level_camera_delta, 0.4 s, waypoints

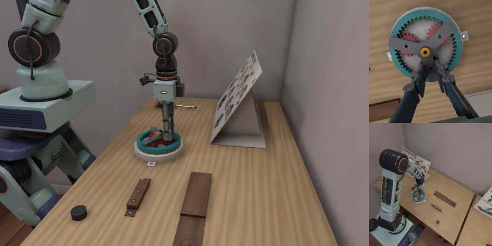R -55 395 790, 0 100 0, 18 0 98, 21. Base. Camera 466, 0 42 91, 100 1 0

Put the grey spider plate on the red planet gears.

R500502500501499500494 B500500500
